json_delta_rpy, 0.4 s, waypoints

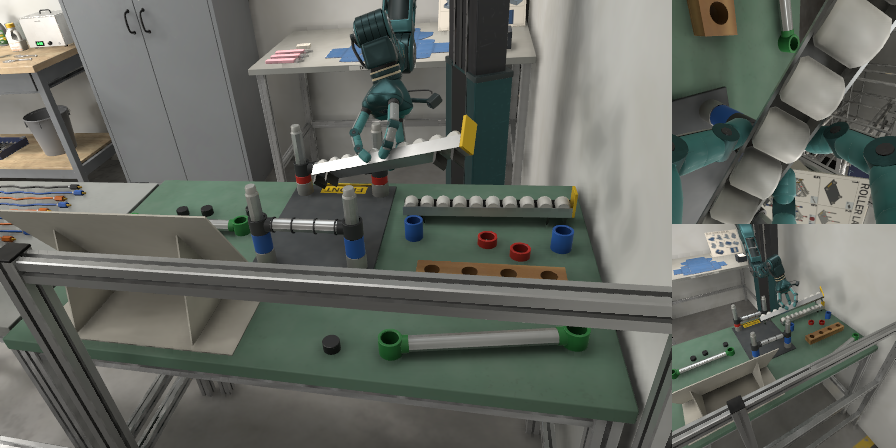R 299 536 234, 36 67 -65, 67 30 68, 37, tips 0 -35 153, 20 12 150, -19 11 151. Base. Camera 482 1404 664, -8 -84 -54, -98 17 -11

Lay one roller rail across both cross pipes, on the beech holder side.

{"arm": {"position": {"x": 57.2, "y": -3.9, "z": 31.5}, "rotation": {"roll": -10.2, "pitch": -24.1, "yaw": 27.8}, "grip": 0.15, "thumb": {"thumb_x": 0.0, "thumb_y": 23.0, "thumb_z": -8.9}, "index": {"index_x": -1.0, "index_y": -12.0, "index_z": -3.0}, "middle": {"middle_x": 7.0, "middle_y": -15.0, "middle_z": -6.0}}}
